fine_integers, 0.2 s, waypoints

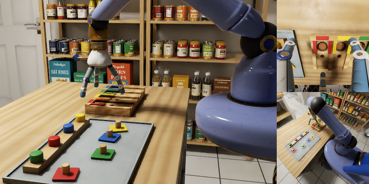R 581 -123 86, 0 0 -100, -50 -87 0, 142, tips 0 -83 146, 72 41 147, -71 41 147. Base. Camera 227 916 384, 19 -94 -27, -98 -20 0
58130,-12333,8633,-30350,8082,19,14210,0,-8299,14635,7153,4096,14696,-7087,4111,14681,0,0,0

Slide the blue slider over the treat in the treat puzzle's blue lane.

57539,-14445,9009,-30085,8011,384,14210,0,-8166,14640,7149,4081,14704,-7053,4072,14724,3,-1,0
